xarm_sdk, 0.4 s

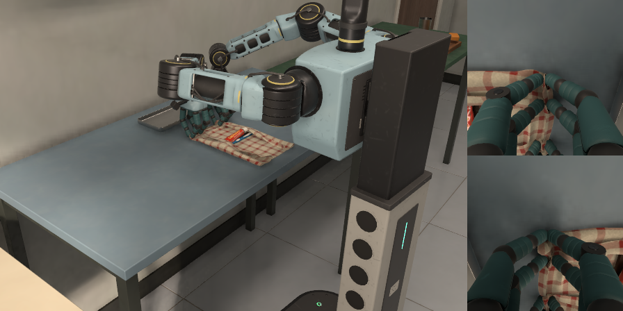R 549 -43 17, 0 0 -100, -100 -6 0, 0, tips 19 -4 132, 19 9 131, -19 16 131, -19 -5 132. L 539 81 17, 0 0 -100, 100 6 0, 0, tips 19 7 133, 19 -9 132, -19 -8 132, -19 10 132. Base. Camera -588 1058 715, 62 -63 -47, -72 -70 0
right.set_servo_cartesian([549.0, -43.5, 16.6, 179.9, -0.1, -86.6])
right.set_gripper_position(0)
right.move_thumb(18.6, -4.1, 131.7)
right.move_index(18.6, 9.3, 131.4)
right.move_middle(-18.6, 15.8, 130.7)
right.move_ring(-18.6, -4.7, 131.7)
left.set_servo_cartesian([539.1, 81.0, 17.3, -180.0, 0.1, 93.4])
left.set_gripper_position(0)
left.move_thumb(18.6, 6.7, 132.9)
left.move_index(18.6, -9.5, 132.4)
left.move_middle(-18.6, -8.2, 131.5)
left.move_ring(-18.6, 9.7, 132.4)
base.move(0.0, 0.0, 0.0)

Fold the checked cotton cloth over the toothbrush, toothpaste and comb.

right.set_servo_cartesian([521.5, -45.2, 56.5, 179.8, -0.2, -86.5])
right.move_thumb(18.6, 17.0, 118.9)
right.move_index(18.6, -21.5, 112.5)
right.move_middle(-18.6, -14.8, 114.7)
right.move_ring(-18.6, 25.2, 111.8)
left.set_servo_cartesian([512.5, 79.5, 54.8, -179.9, -0.1, 93.4])
left.move_thumb(18.5, -1.1, 129.0)
left.move_index(18.6, 1.4, 128.0)
left.move_middle(-18.6, 2.4, 128.1)
left.move_ring(-18.6, 1.1, 128.0)
base.move(-0.1, 0.0, 0.0)
